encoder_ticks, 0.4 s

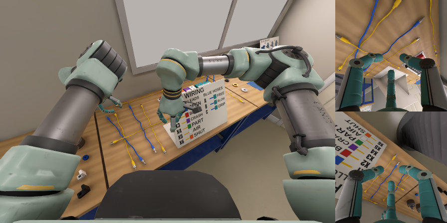R joints 103 17 -90 112 -112 108 116, 398 -12 252, 0 -1 -100, -58 82 0, 40, tips 0 -27 146, 24 14 146, -24 14 147. L joints 106 -12 121 85 61 96 -82, 581 307 172, 21 -36 -91, 94 34 8, 45, tips 0 31 147, 26 -15 146, -26 -15 147. Torso joints 437. Base. Head 0 46. Camera 106 4 624, 69 0 -72, 0 -100 0
3215,2239,1022,3326,772,3275,3363,40,0,-27,146,24,14,146,-24,14,147,3255,1916,3422,3018,2747,3142,1119,45,0,31,147,26,-15,146,-26,-15,147,437,0,0,2048,2049,2570

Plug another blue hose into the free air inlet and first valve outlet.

3214,2242,1022,3326,772,3275,3361,40,0,-28,146,24,14,146,-24,14,147,3255,1915,3422,3017,2747,3142,1122,45,0,31,147,26,-15,146,-26,-15,147,437,-30,64,2035,2049,2570
